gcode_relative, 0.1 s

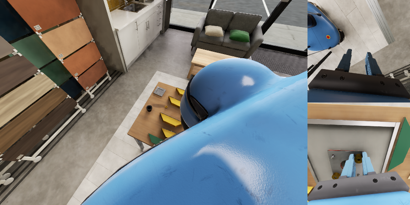R 20 -788 85, 0 0 -100, -81 -59 0, 22. L 90 531 31, 0 0 -100, 38 93 0, 40. Base. Camera 83 -47 854, 41 -36 -84, -66 -75 0

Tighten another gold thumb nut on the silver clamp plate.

T1 G91 G1 X-0.1 Y0.0 Z0.0 A0.0 B-0.5 C-9.9 S36.4
